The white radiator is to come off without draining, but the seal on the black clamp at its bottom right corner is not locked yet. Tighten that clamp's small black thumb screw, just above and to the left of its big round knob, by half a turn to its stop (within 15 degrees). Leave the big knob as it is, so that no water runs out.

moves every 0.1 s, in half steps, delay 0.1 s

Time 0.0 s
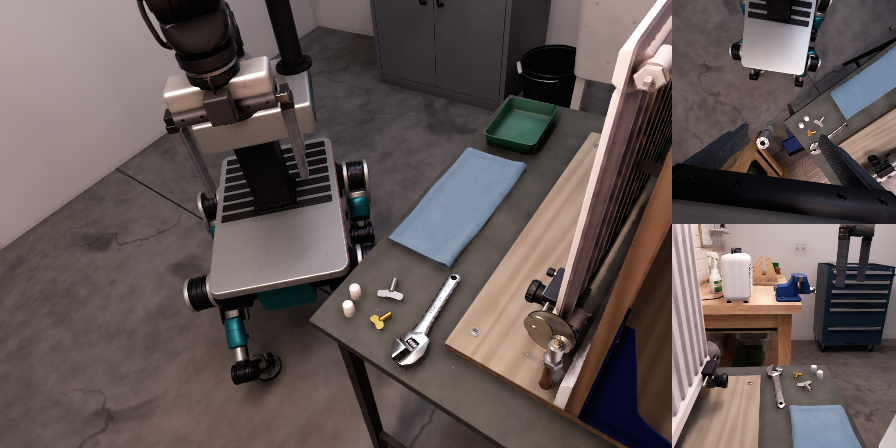C546 R453611381500600500600500510128e427514461

hold
R500500500500500500486
R520504498499508495500
R549512497495520485487
R576520494491530476500
R590526494489536472486
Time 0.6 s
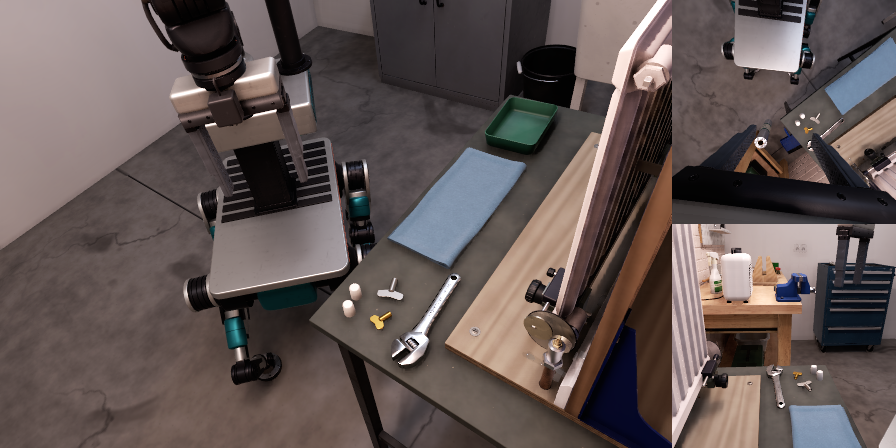C546 R458612381505600498600495503101e427514461

R596532493487536471500
R597538494485536470487
R597544494483536471500
R596546495483536471486
R597550494480534471500
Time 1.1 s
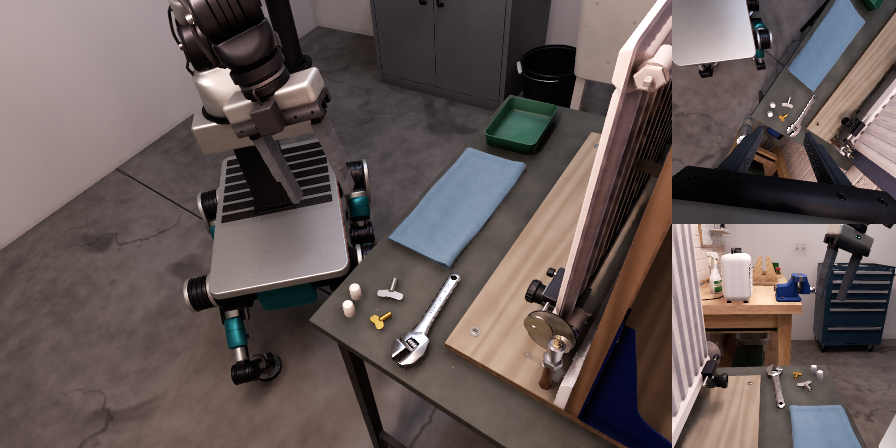C546 R478620379523596485594474479064e428513462

R597552494480534471486
R597556494478532470500
R597556494476532469487
R595558494475530468500
R593558493473528467486
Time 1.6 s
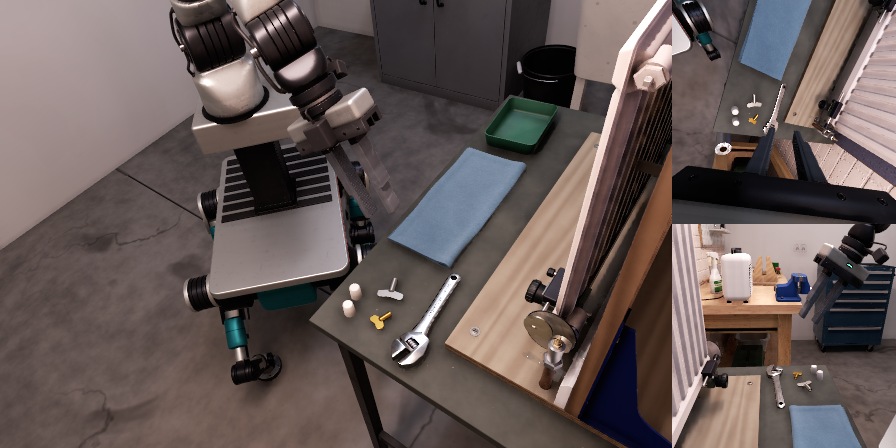C546 R499632378536586464579451463033e433515461

R591558492470524468500
R591556489470520468500
R590554491469516467500
R588552490468512464500
R585550491467508461500
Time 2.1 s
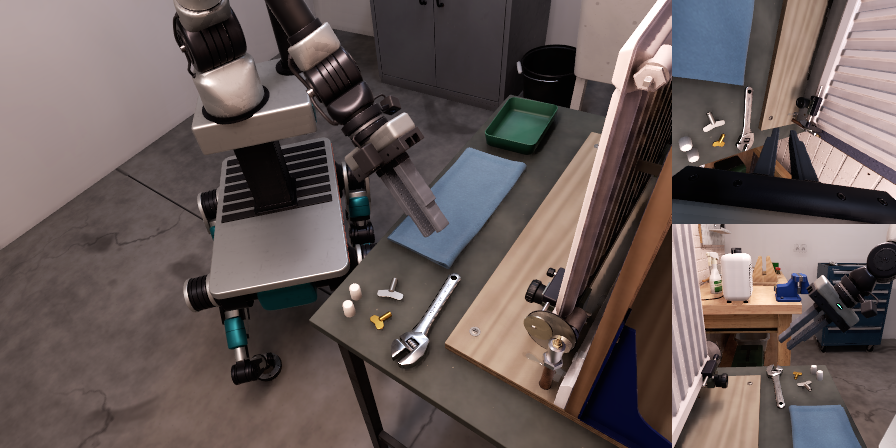C546 R518644376546566441559427464019e444522449

R583546490467502461500
R581542490468496460500e568610410
R578538491470492461500
R573534488473488460500
R568530488475484459500
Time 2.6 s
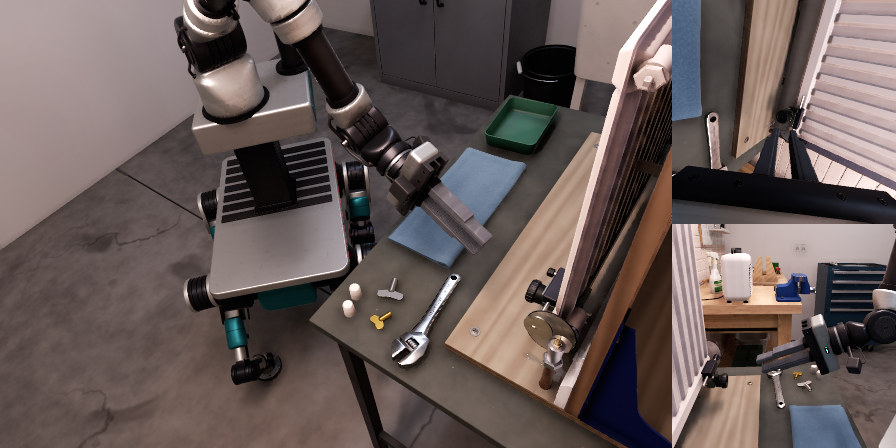C546 R535653373561537429535408483019e458543429

R560524485478482459500
R556518485478480459500
R546512486482482464500
R533506487487484471500
R520502491493490481500
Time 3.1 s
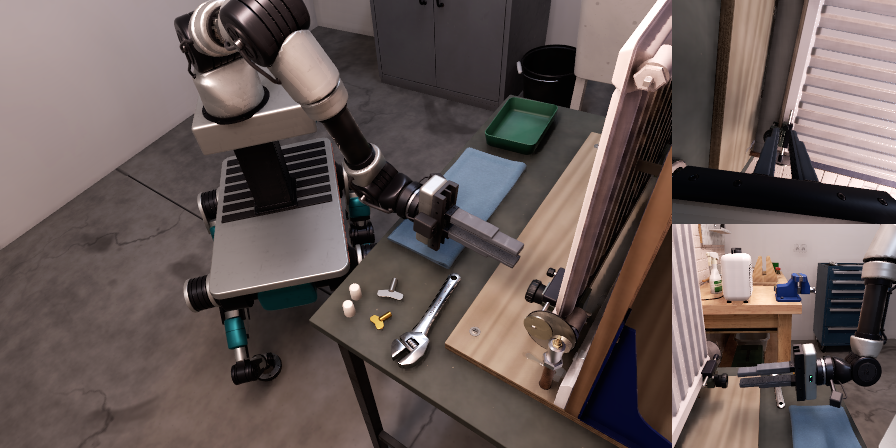C546 R547657370575507434509400500019e465568416

R510500495495494490500
hold
hold
R500500500
hold
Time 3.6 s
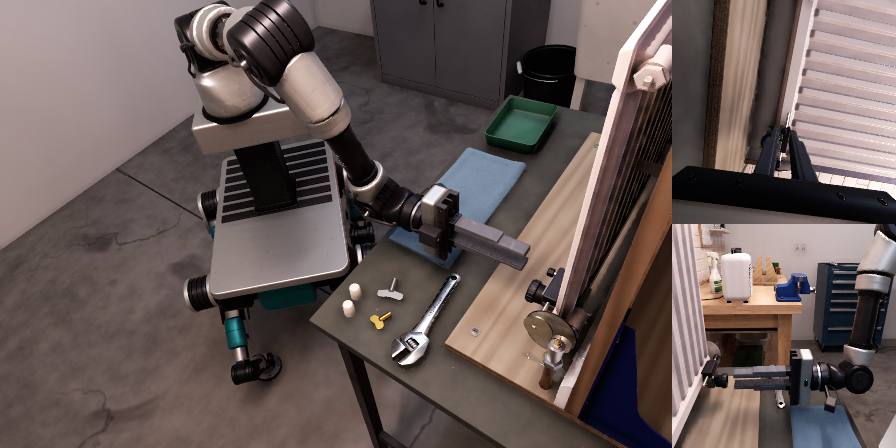C546 R549657369578500437502400503019e465575414

hold
R511498490
R521498480
R533496473
R534498471
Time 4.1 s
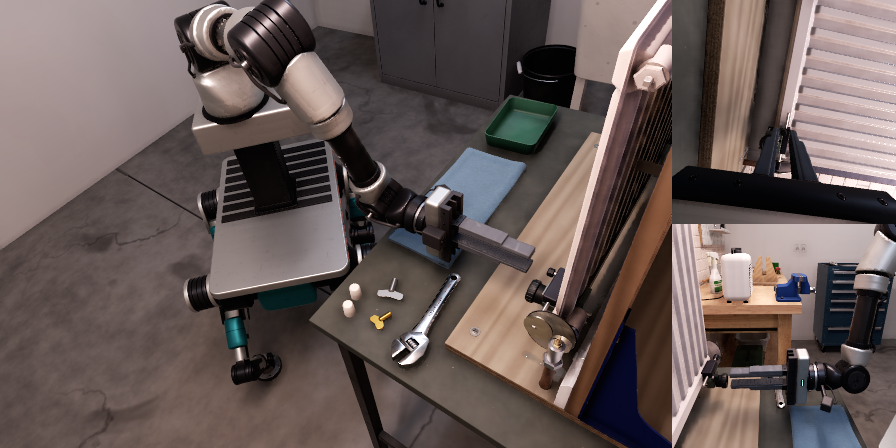C546 R551657367578500437502400503019e465575414

R532498475
R527500479
R518500485
R513502489
hold
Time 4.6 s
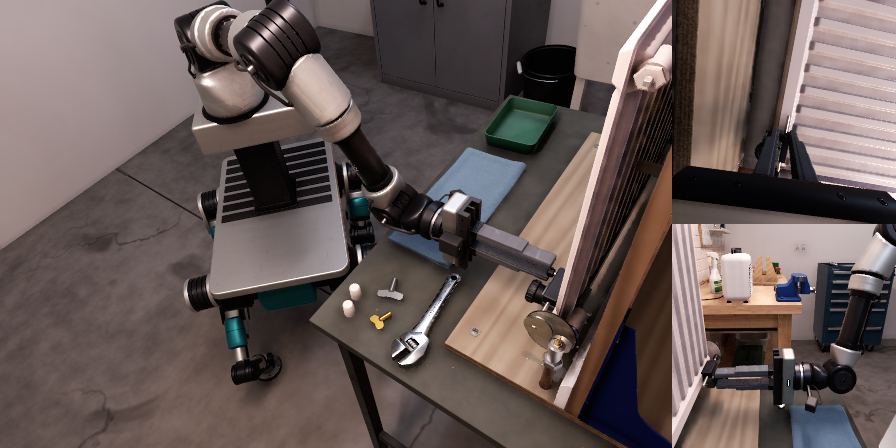C546 R557657363578500437502400503019e467577414

hold
hold
R500500500500500500491
hold
hold
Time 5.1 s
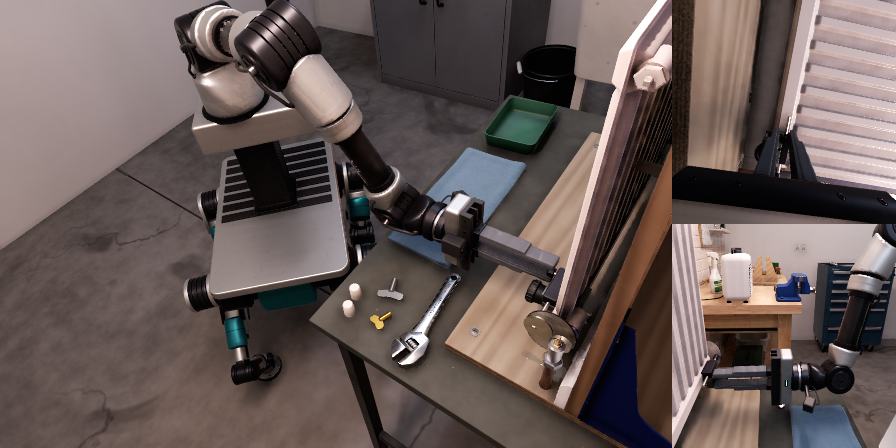C546 R558657362578500437502400503013e467577414

R500500500500500500496
R500498500505500496500
R500498500526500481496
R500496500549500462504
R500496500568500445500e456518469
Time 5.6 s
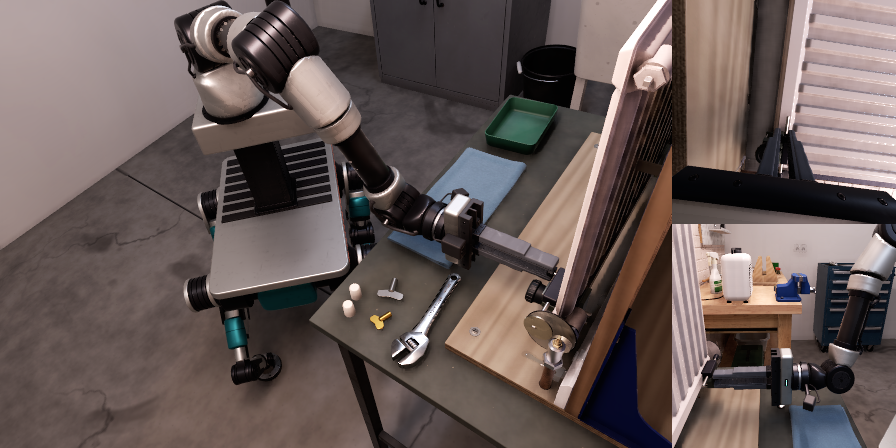C546 R558657362578500437499400499013e466577414

R498496499578500437500
R498496499580500434500
R498498499583500433500
R498498499583500433500
R498500499583500433500
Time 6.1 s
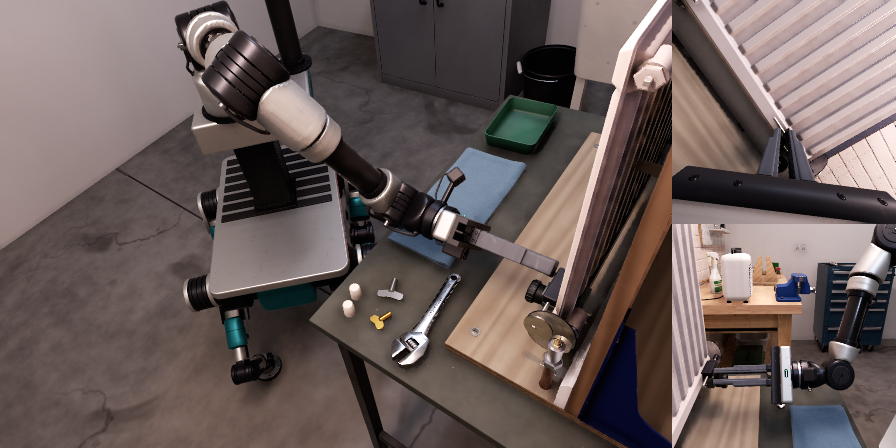C546 R557656362578500437455430445013e455582406

R498500499582500435500e439546473
R498502499578500437500
R498502499567498447500
R500502500553498459514
R502502501532498475505
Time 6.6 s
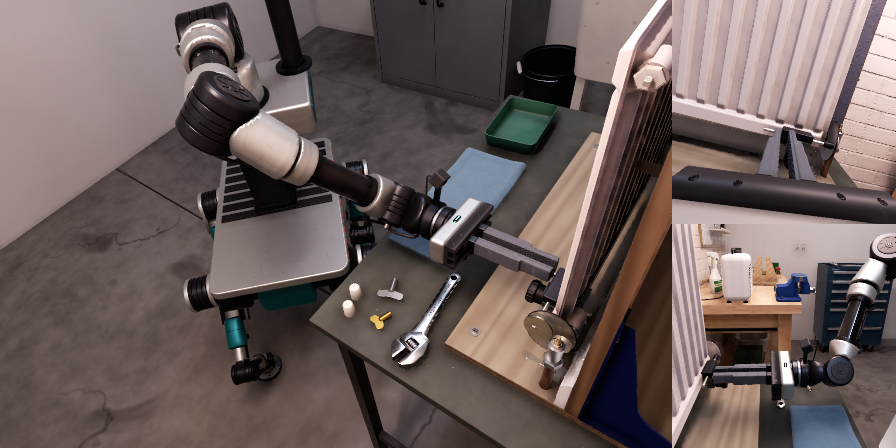C546 R557655361578500437437494423016e441592400

R500502500511500490500
R500500500479500515500
R502500501453500539500
R502500501432500555500
R502502504422500563500e566446526
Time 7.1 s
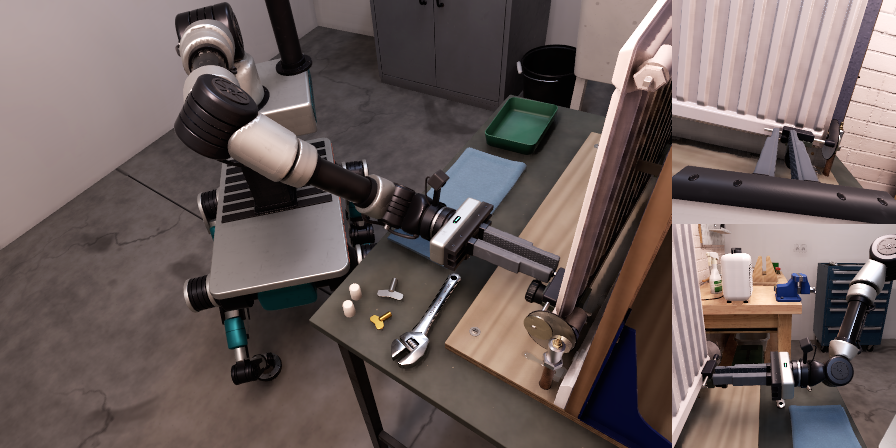C546 R557656361578500437438486423018e440593400

R501502503418502565500
R502500504417502567500
R503502502417502567500
R502504501419500568500
R502504501420500566500
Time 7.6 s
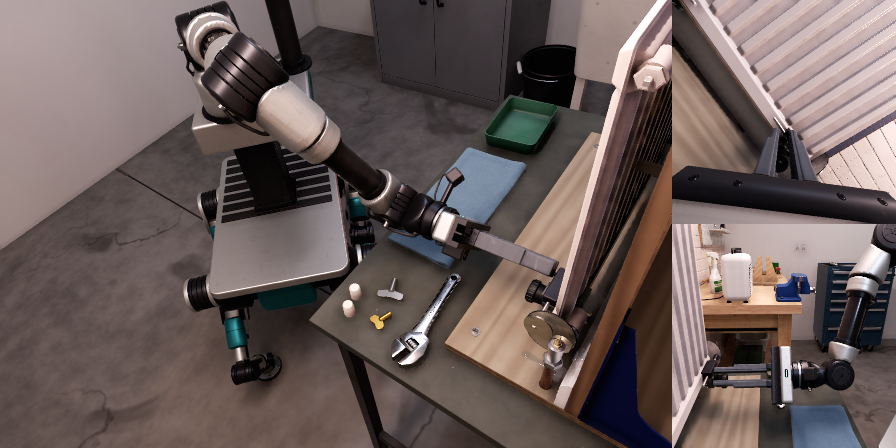C546 R557656362578500437461421453018e454583406

R502504501422502563500
R502504501435502554500e554478538
R500502500449502542500
R498500499468500525500
hold
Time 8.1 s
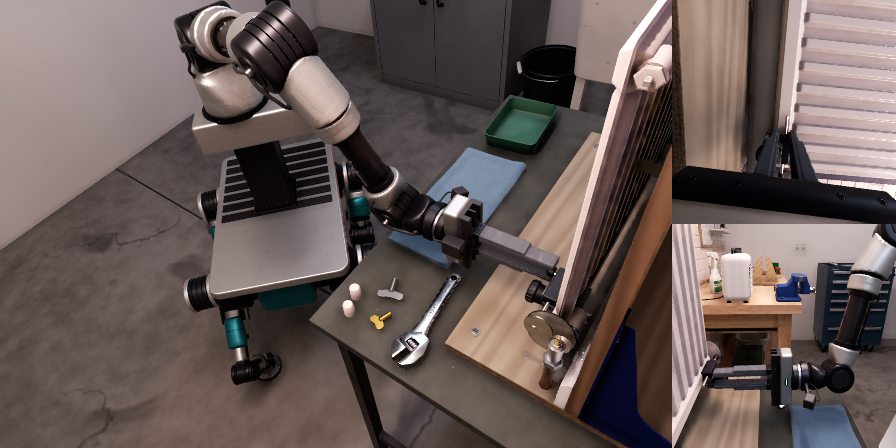C546 R558657362578500437499400499018e466577413

R500502500495500504500
R500502500499500502491
hold
hold
hold
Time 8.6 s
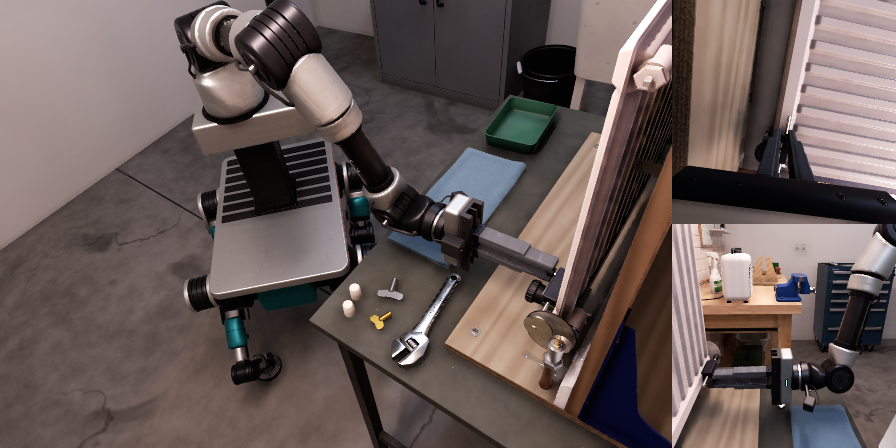C546 R557657362578500437502400503013e467577414

R500498500505500496496
R502498501526500481504
R502496501549500462500
R500496500568500445500
R500496500578500437500
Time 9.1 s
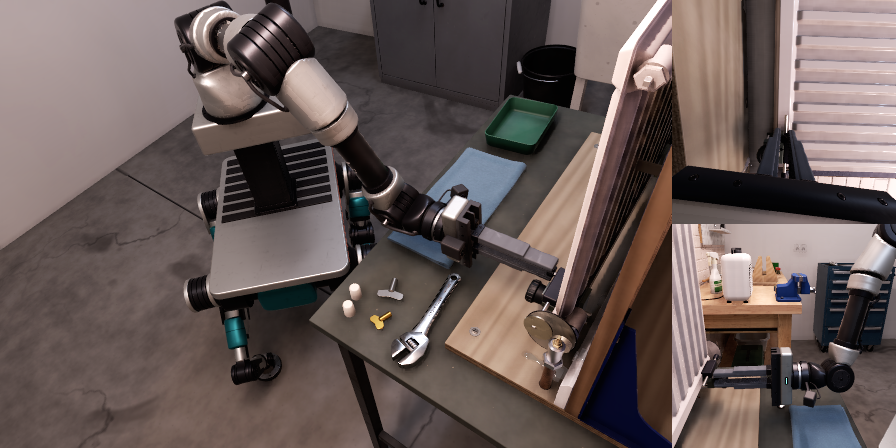C546 R557657362578500437489402486013e464577413

R500496500580500434500
R500496500583500433500e442534465
R500498500583500433500
R499498497583500433500
R499498497580500434500
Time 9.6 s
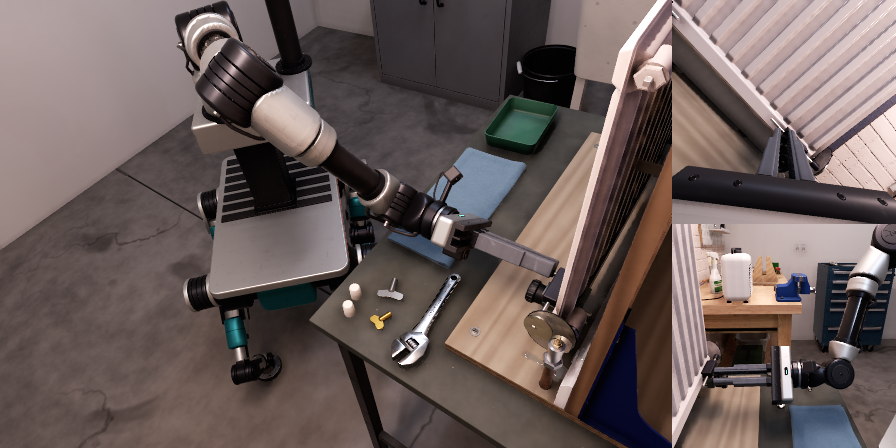C546 R557656362577500437448442437013e452584405

R499500497578500437500
R499500497565500446500
R500500500551498458500
R500502500532498475500
R502502501e494504499
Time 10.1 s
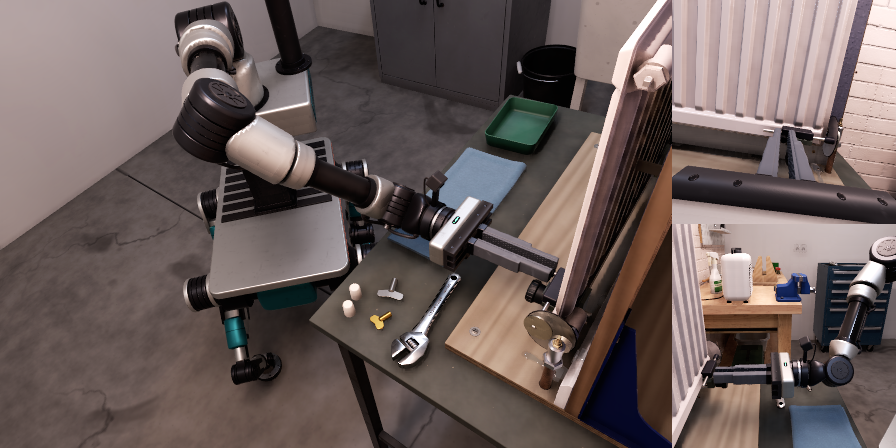C546 R557655361577500437437502423013e439594399

Re500500500
hold
hold
hold
R500500500500500500500
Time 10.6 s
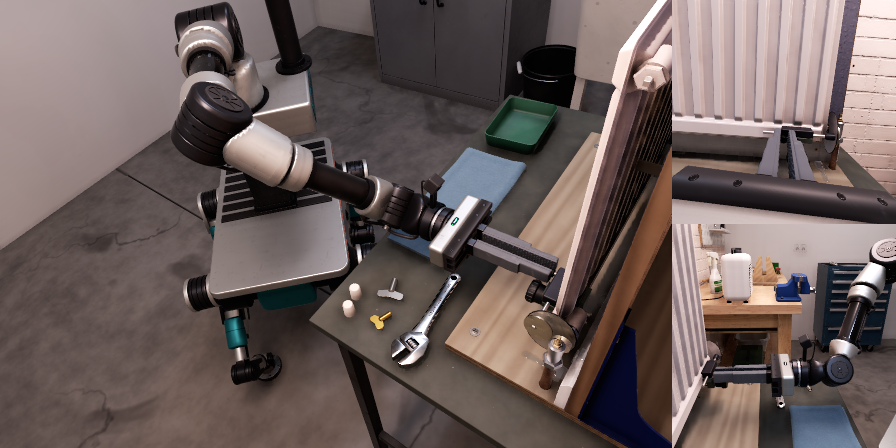C546 R556655361578500437437507423013e438595399

hold
hold
hold
R500500500500500500500
hold
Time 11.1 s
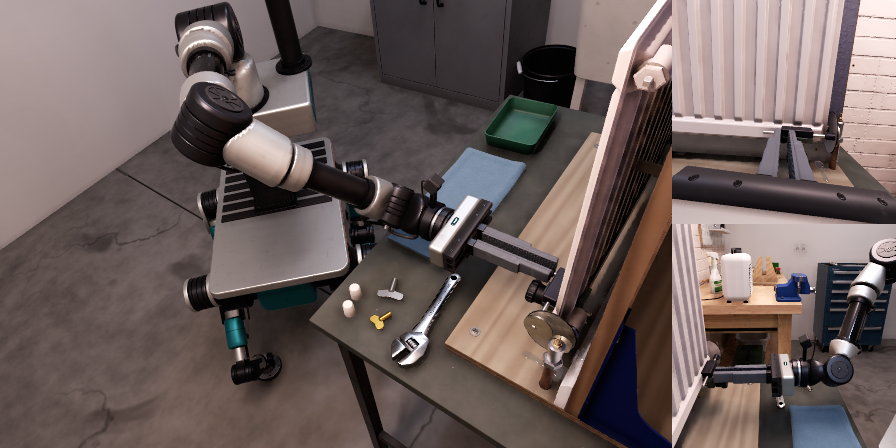C546 R556655361578500437437508423013e438595399

hold
hold
R500500500500500500514
R500500500500500500505
R497500501
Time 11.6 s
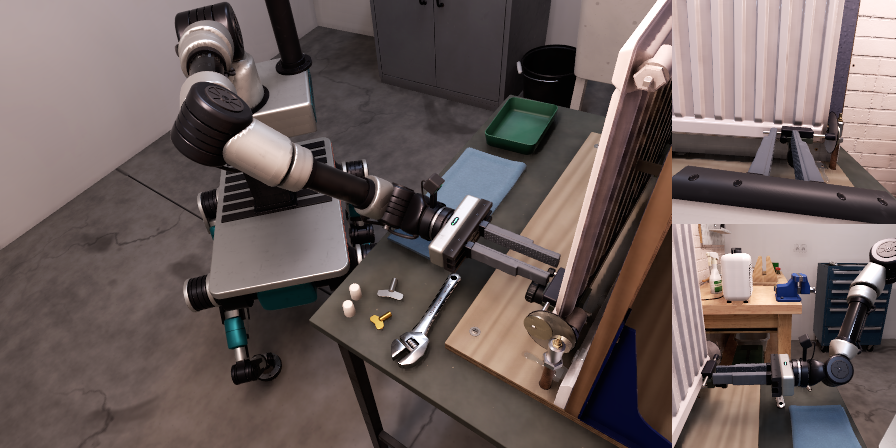C546 R557655361578500437437508423025e438595399

R490500508
R480502518499500502500
R462502531
R446500542499500502517
R434492551
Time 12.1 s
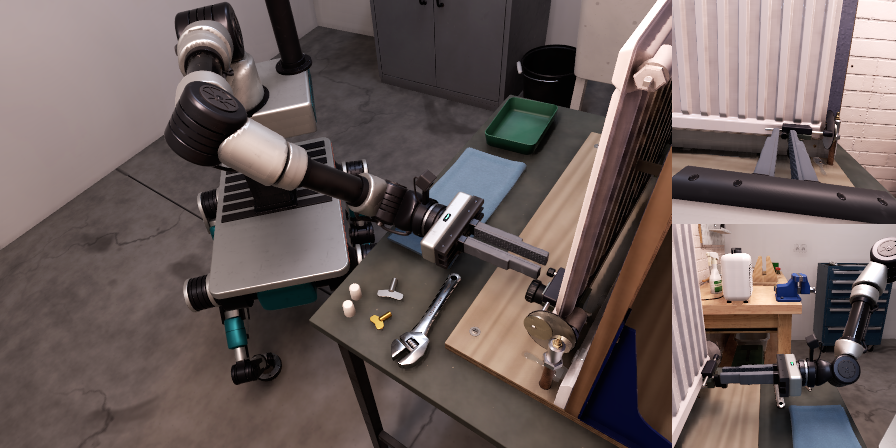C546 R552656364578500437437507423018e436594399

R429486555500500500531
R439482550
R454484538
R476488520
Re497492501
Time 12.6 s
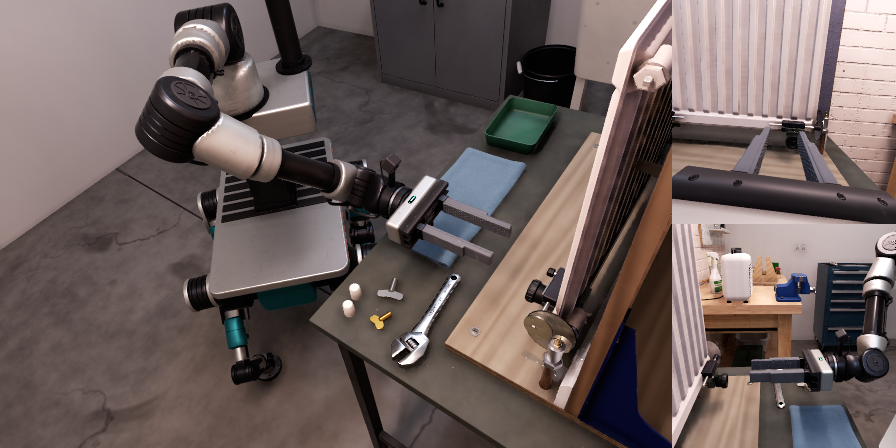C546 R540653374578501437437507423050e427590398

R498498503
hold
hold
hold
hold
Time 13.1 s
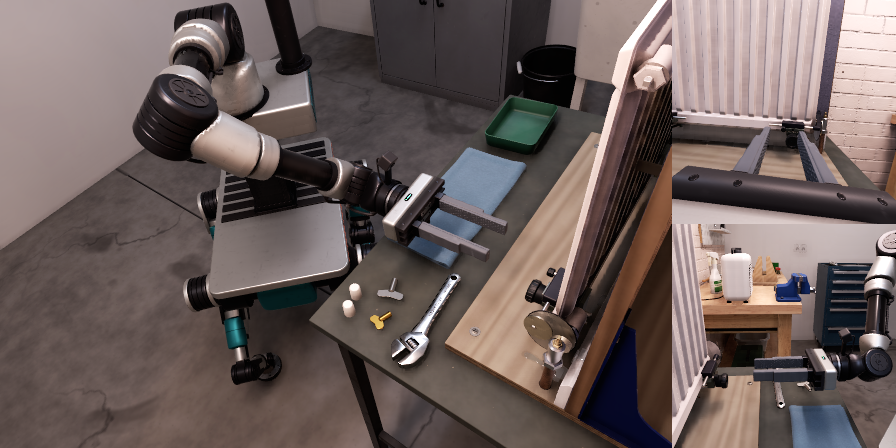C546 R539652375578500437437507423050e427589398

hold
hold
hold
hold
hold
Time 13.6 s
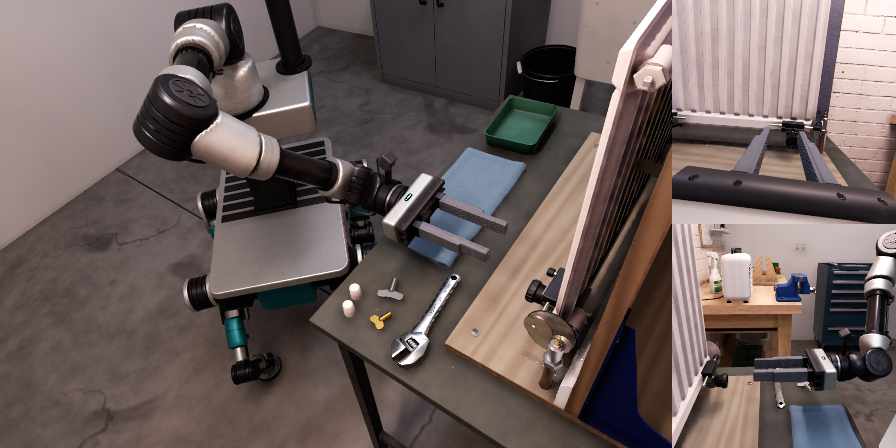C546 R539652375578500437437507423050e427589398

hold
hold
hold
hold
hold
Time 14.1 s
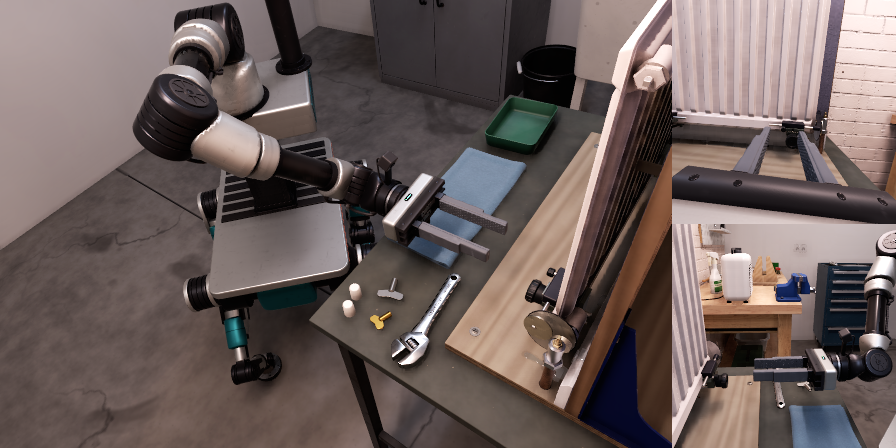C546 R539652375578500437437507423050e427589398

hold
hold
hold
hold
hold
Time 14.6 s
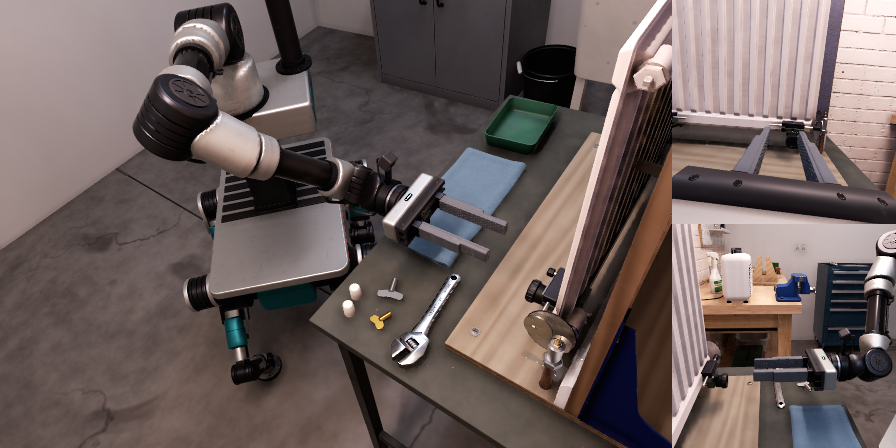C546 R539652375578500437437507423050e427589398

done
